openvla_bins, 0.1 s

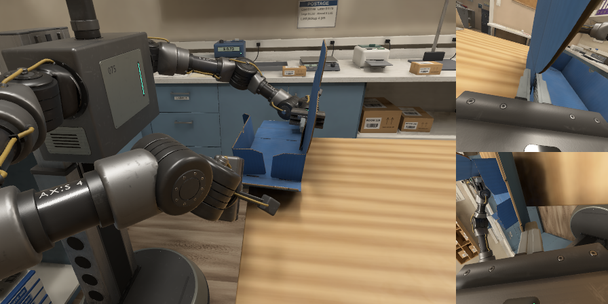R 19 77 600, 23 13 96, -11 99 -11, 0. L 240 -72 877, -29 45 -85, -96 -16 24, 8. Base. Camera 413, -4 -88 -46

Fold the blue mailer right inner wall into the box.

129 118 130 128 128 128 0 128 128 128 128 128 128 13 128 128 128
